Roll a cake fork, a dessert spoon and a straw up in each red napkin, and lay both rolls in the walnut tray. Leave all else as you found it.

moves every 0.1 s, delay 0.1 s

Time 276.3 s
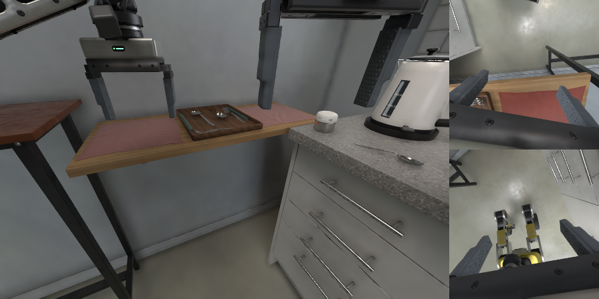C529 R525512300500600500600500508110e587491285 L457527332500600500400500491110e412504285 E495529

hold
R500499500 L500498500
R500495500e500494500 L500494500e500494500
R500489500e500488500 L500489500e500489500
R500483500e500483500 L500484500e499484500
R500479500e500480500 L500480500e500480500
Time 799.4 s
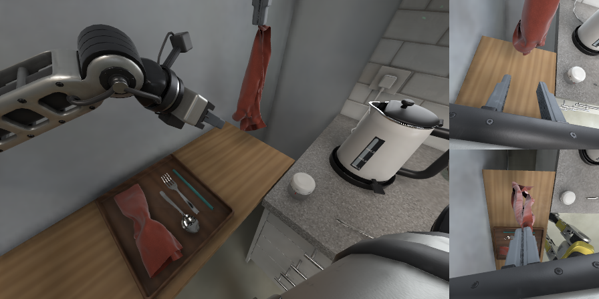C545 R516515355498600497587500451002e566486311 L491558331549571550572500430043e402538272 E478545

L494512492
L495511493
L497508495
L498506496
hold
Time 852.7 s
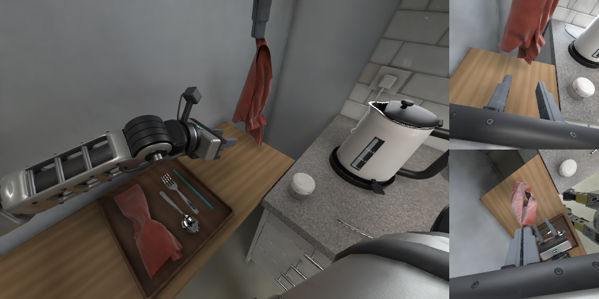C545 R515520354497600498544500410002e570489312 L500574335559553560571500430043e405558267 E478545

R494500486500499500500 L483508487493500506500e488488496
R494500484500498500500 L482508484492500507493e487486496
R494501483 L480507484492499507500
R494501484 L480507484492500507500
R494502485500499500500 L480507485492500508500
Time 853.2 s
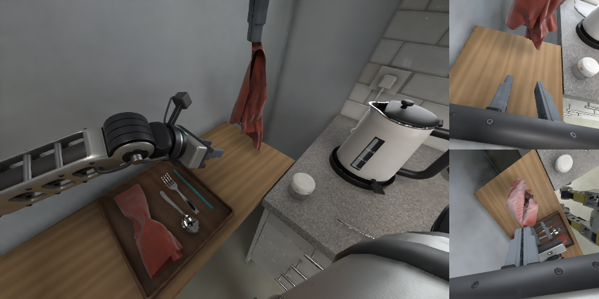C545 R512521346497600499546500411002e572488310 L490578327552567553572500430036e398552265 E478545

R493503485 L480506485492500508500
R494503484 L481507484492500507500
R494502483499499501500 L482507484492500507497
R494502483 L482507484493500507507
R494502485500499500500e501495496 L482506483493500507500
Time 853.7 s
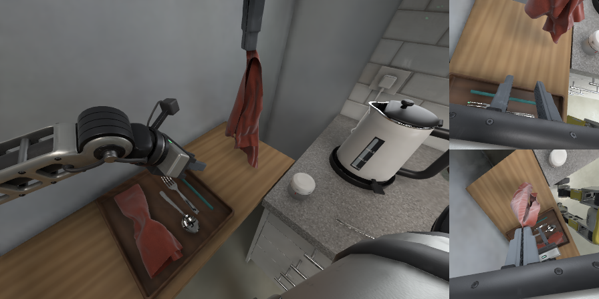C545 R509522337496600498547500412002e574488309 L480581319542581542572499430033e393547261 E478545

R494503485 L482506484493500508500
R494503484500499500500 L482505484493500508500
R495504484 L481506483492500507500
R494504484 L480506482492500507503
R493504484500499500500 L480505482493500507500
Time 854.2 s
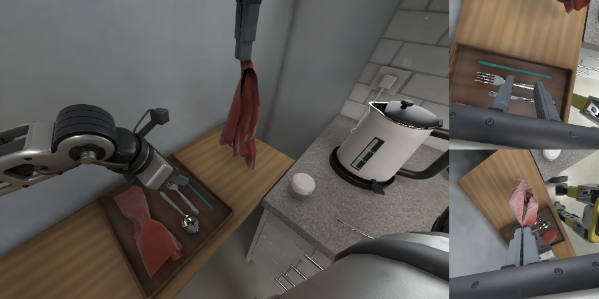C545 R506524328496600498548500412002e574486308 L469585309530591530572500430036e389544258 E478545

R493503484 L481505483493500507495
R494502485 L482504485493500506500
R495502487 L484503486494500506500
R497501490499499500500 L487502489496500505500
R499500494 L491500494497500503500
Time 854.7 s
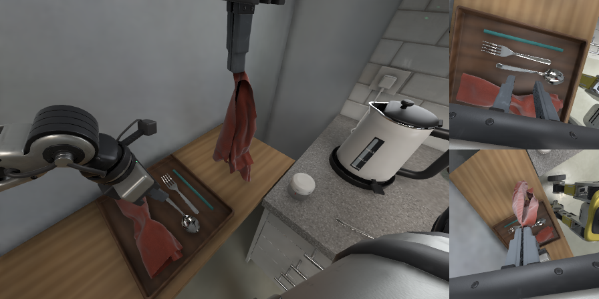C545 R502525320496600498549500413002e574485307 L460587300519596519572500430031e386541255 E478545

R500500497 L495500498e499496499
Le498496499
R500500500 L500500500
hold
hold
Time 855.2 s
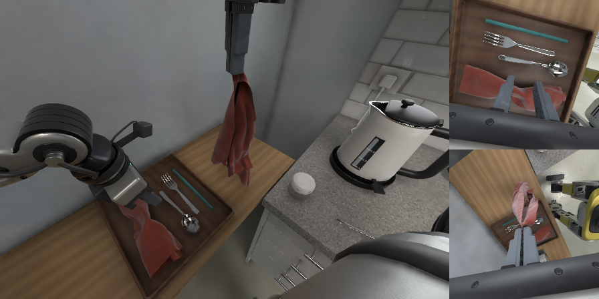C545 R502525319497600498550500413002e574485307 L458586299517597517572500430031e386539254 E478545

hold
hold
hold
hold
hold
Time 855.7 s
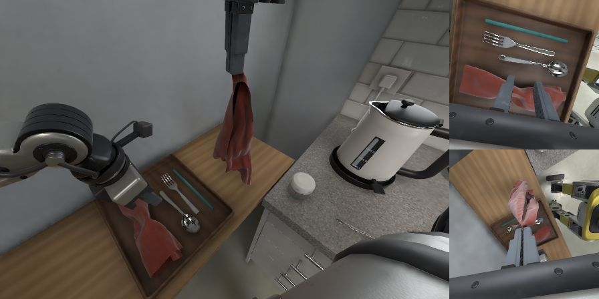C545 R502525319497600498550500413002e574485307 L458586299517597517572500430031e386539254 E478545

hold
hold
hold
hold
hold
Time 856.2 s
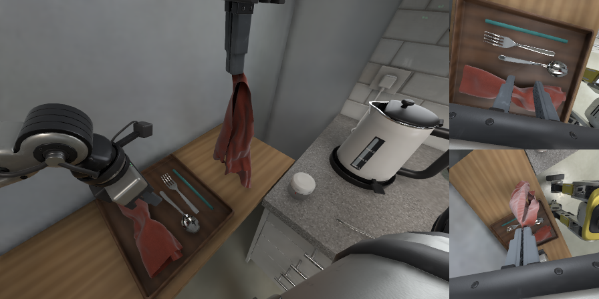C545 R502525319497600498550500413002e574485307 L458586299517597517572500430031e386539254 E478545

hold
hold
hold
hold
hold
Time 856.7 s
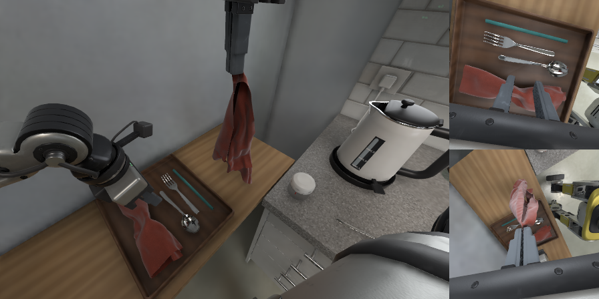C545 R502525319496600498550500413002e574485307 L458586299517597517572500430031e386539254 E478545

hold
hold
hold
hold
hold
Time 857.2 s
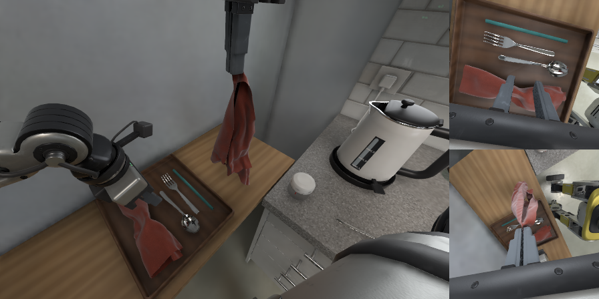C545 R502525319496600498550500413002e574485307 L458586299517597517572500430031e386539254 E478545

hold
hold
hold
hold
hold
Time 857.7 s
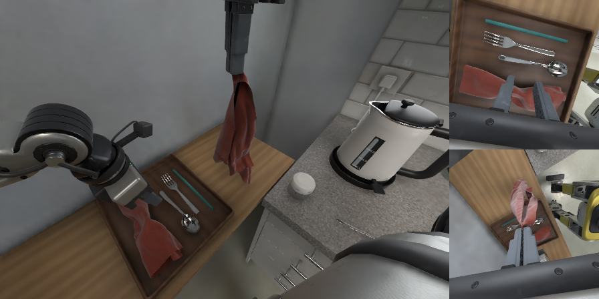C545 R502525319496600498550500413002e574485307 L458586299517597517572500430031e386539254 E478545

hold
hold
hold
hold
hold
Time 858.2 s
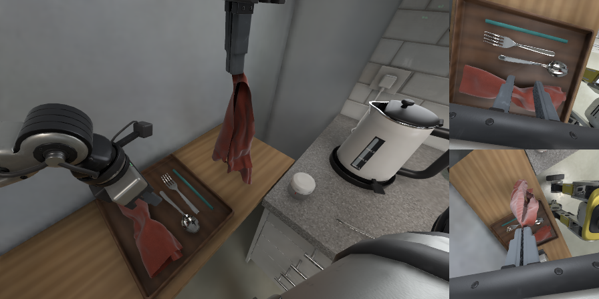C545 R502525319497600498550500413002e574485307 L458586299517597517572500430031e386539254 E478545

hold
hold
hold
hold
hold
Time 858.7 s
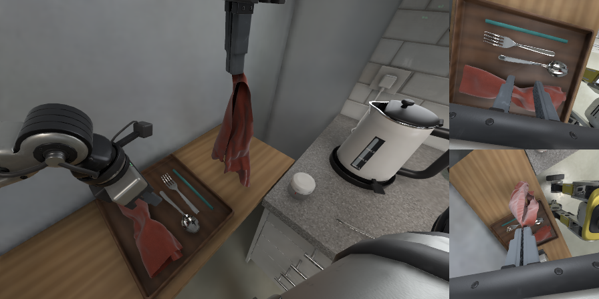C545 R502525319497600498550500413002e574485307 L458586299517597517572500430031e386539254 E478545

hold
hold
hold
hold
hold
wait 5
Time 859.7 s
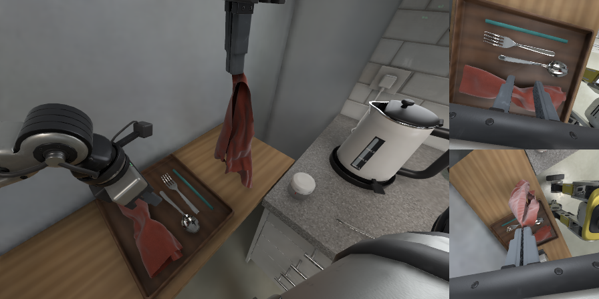C545 R502525319497600498550500413002e574485307 L458586299517597517572500430031e386539254 E478545

hold
hold
hold
hold
hold
hold
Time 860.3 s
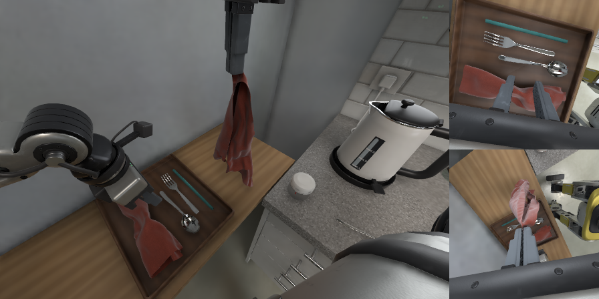C545 R502525319497600498550500413002e574485307 L458586299517597517572500430031e386539254 E478545

hold
hold
hold
hold
hold
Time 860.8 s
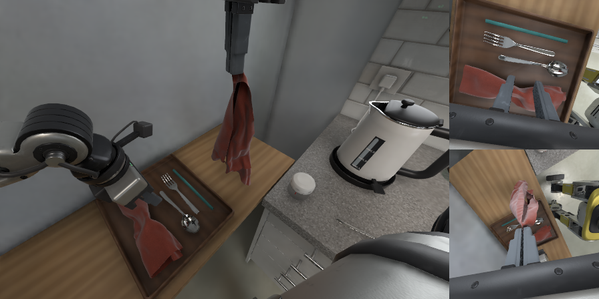C545 R502525319497600498550500413002e574485307 L458586299517597517572500430031e386539254 E478545

hold
hold
hold
hold
hold
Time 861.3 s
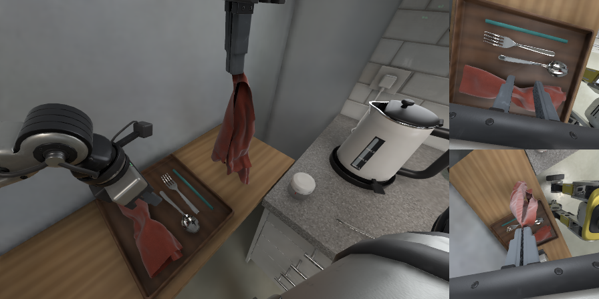C545 R502525319497600498550500413002e574485307 L458586299517597517572500430031e386539254 E478545

hold
hold
hold
R499503503
R498507507501499500500
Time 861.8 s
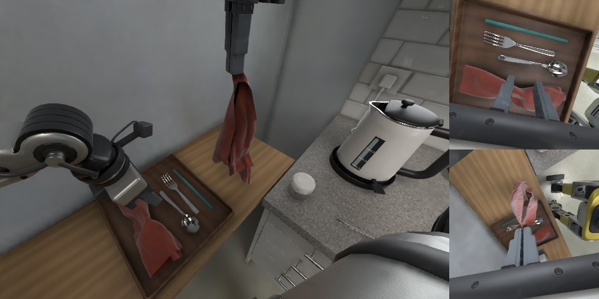C545 R502525319496600498550500413002e574485308 L458586299517597517572500430031e386539254 E478545

R497511513501498500500e497501503
R496514517501498500500
R496515521501498500500
R496515524500498500500
R497515525500498500500
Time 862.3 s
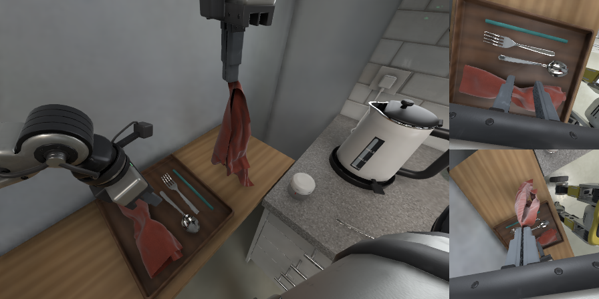C545 R500532328497600499552501415002e571488311 L458587299517597517572500430031e386540254 E478545

R497514525500498500500
R498512526500498500500
R499511527501498500500
R499512527501498500500
R499513526500498500500
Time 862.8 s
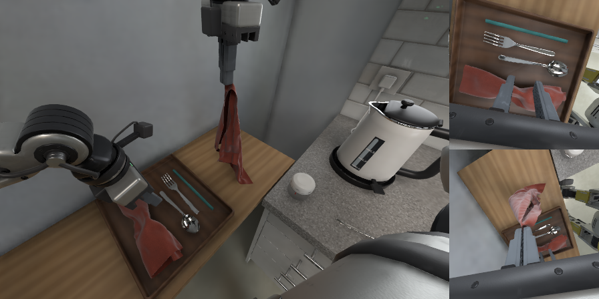C545 R499539342497600499556501417002e566493316 L458587299517597517572500430031e386540254 E478545

R501513526500498500500
R502514526501498500500e493506505
R503516524501498500500
R504517522500498500500
R503517521500498500500
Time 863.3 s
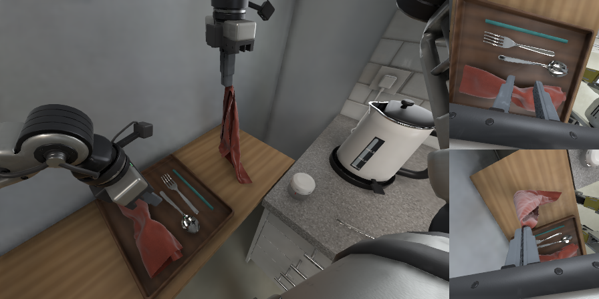C545 R500547356497600498559500419002e563498320 L458587300517597518572500430031e386540254 E478545

R502518520500498500500
R501519520501498500500
R501521520501498500500
R502522519500498500500
R503523519500498500500
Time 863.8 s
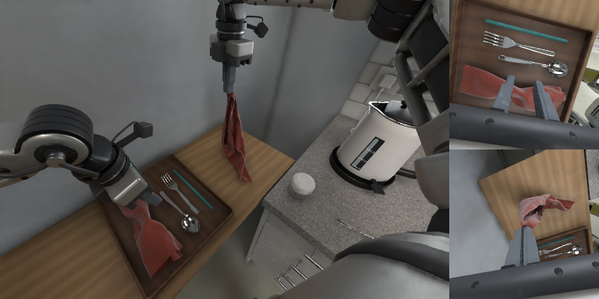C545 R501558367497600498562500421002e558505323 L458587299517597517572500430031e386540254 E478545

R503523518500498500500
R503523517501498500500
R504523515501498500500
R505523513500498500500
R505524513500498500500
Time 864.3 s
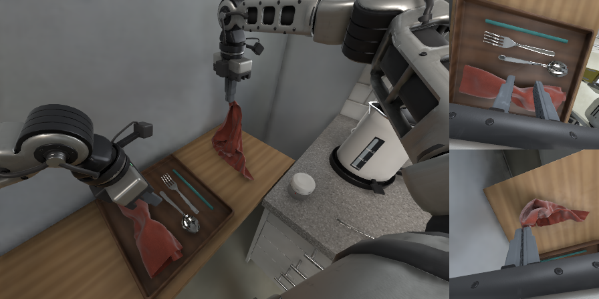C545 R503571377498600498565500424002e554513326 L458587299517597517572500430031e386540254 E478545

R505525512
R505525512500499500500
R505525511
R504526510501498500500
R503527509
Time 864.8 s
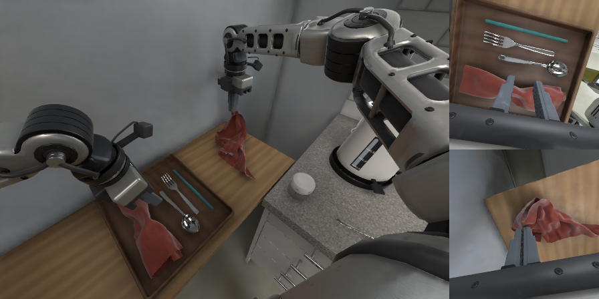C545 R506584383497600498566500425002e551521328 L458587299517597517572500430031e386540254 E478545

R502529507500499500500
R502529506500499500500
R503528505
R504524504500499500500
R503518503500499500500
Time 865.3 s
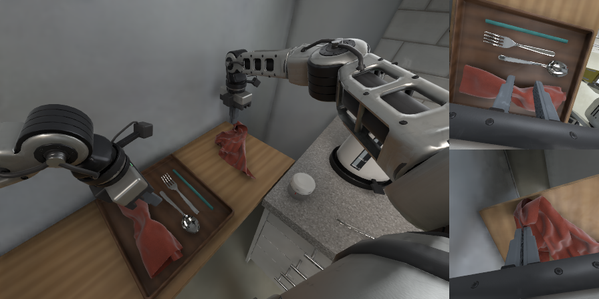C545 R507600386498600498568500427002e547531328 L458587299517597517572500430031e386540254 E478545

R501511503
R500505502
hold
hold
R501500499500498500500 L503500504
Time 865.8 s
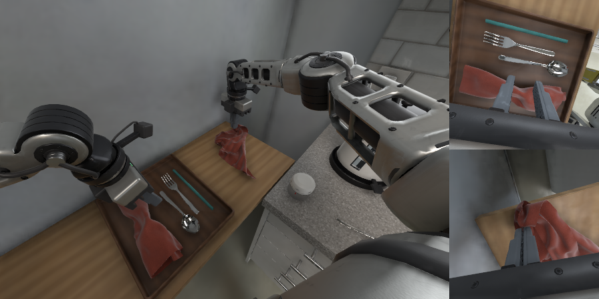C545 R508604387498600498569500427002e546533328 L458587299517597517572500430031e386540254 E478545

R501500500500495500500 L505500510
R501500500500492500500 L507500516501500499500
R501500500500490500500 L509499521502500498500
R502500500501488500500 L511499525502500498500
R502500500501487500500 L512499526502500498500
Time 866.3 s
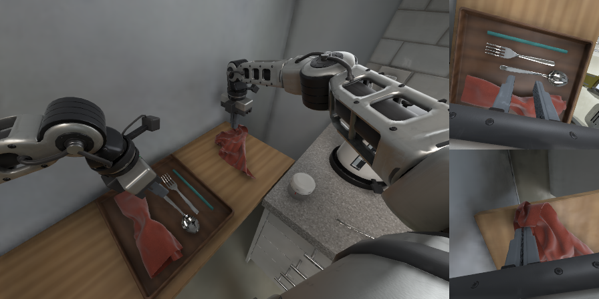C545 R508604387498600498578501437002e547533328 L461586307519596519572500430031e391540260 E478545

R502500500500486500500 L513499526502500498500
R502500500500486500500 L513500526502500498500
R502501499500486500500e501496500 L512500527502500498500
R503500499500486500500 L512501527503500498500
R502500499501486500500 L513502528503500498500
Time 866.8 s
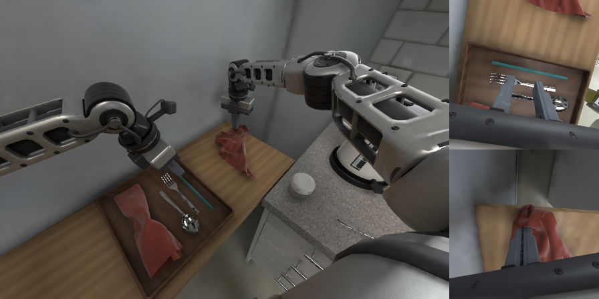C545 R510604387498600498592501460002e547532328 L468586322522595522572499430031e399541268 E478545

R502500500501487500500 L514503529503500498500
R502500501500487500500 L515502529503500498500
R502500500500486499500 L514502528503500497500
R502500500501486499500 L513504528503500497500
R502500500501486500500 L513505528504500497500
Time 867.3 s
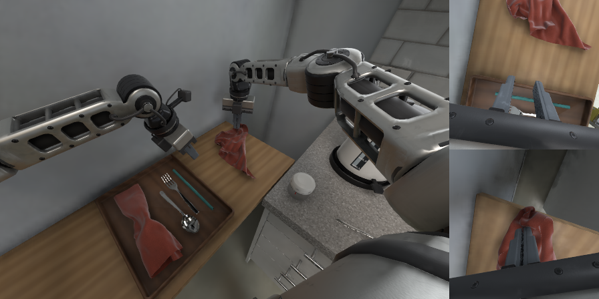C545 R511604387499600499599501485002e549531328 L476588338527593526571499430031e409543275 E478545

R502500500500486500500 L514506528504500497500
R502500499500487500500 L514507528504500497500
R502500499500487500500 L513508528503500497500
R502499499500486500500 L512507527503500497500
R502500500500487500500 L511507524504499497500
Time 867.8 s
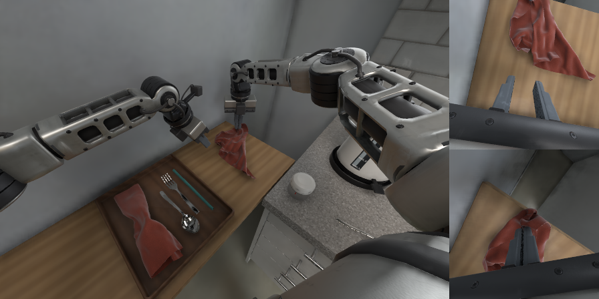C545 R512604387499600499599501511002e550531328 L483592353532589531571499430031e421545280 E478545

R502500500501489500500 L509507519503499497500
R501500500501492500500 L506506514502500498500
R500500500500494500500 L504504510502500499500
L502502505
hold
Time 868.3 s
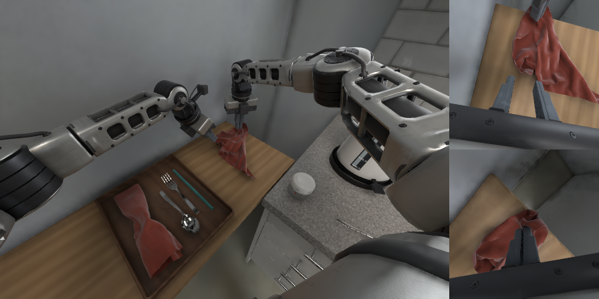C545 R512604387499600500596501527002e551531328 L487595361535587535572500430031e427547282 E478545

R500500500
L500500500
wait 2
L502502500
L504504501
L505507502
